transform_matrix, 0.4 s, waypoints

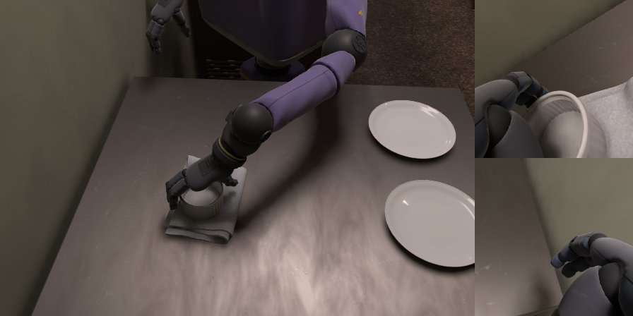R 412 30 1019, 0 2 -100, 100 1 0, 83, tips 17 -11 104, 26 92 107, 7 92 107. L 619 442 948, 1 -1 -100, -95 32 -1, 83, tips 16 25 96, 26 -105 98, 7 -105 98. Camera 853 860 1596, -40 -52 -75, -77 64 -3
right matrix: -0.012 1.000 -0.005 0.412 1.000 0.012 0.015 0.030 0.016 -0.005 -1.000 1.019; gripper: 0.083; thumb: 0.017 -0.011 0.104; index: 0.026 0.092 0.107; middle: 0.007 0.092 0.107
left matrix: -0.321 -0.947 0.007 0.619 -0.947 0.320 -0.009 0.442 0.006 -0.009 -1.000 0.948; gripper: 0.083; thumb: 0.016 0.025 0.096; index: 0.026 -0.105 0.098; middle: 0.007 -0.105 0.098

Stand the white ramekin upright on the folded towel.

right matrix: -0.012 1.000 -0.006 0.412 1.000 0.012 0.016 0.030 0.016 -0.006 -1.000 1.019
left matrix: -0.321 -0.947 0.007 0.619 -0.947 0.321 -0.009 0.442 0.006 -0.010 -1.000 0.969; thumb: 0.017 0.025 0.096
